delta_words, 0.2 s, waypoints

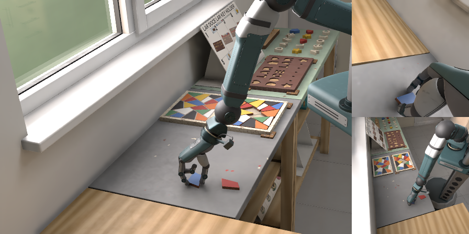R -13 849 1288, 2 100 -7, -100 2 0, 17, tips 15 25 124, 15 69 125, 7 43 74. Base. Camera 866, -4 44 90, 100 8 0

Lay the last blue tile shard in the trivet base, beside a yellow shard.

R left 8 away 16 tipnear 7 cw 12 close 1t500501500i500499500m500500500 B501500500
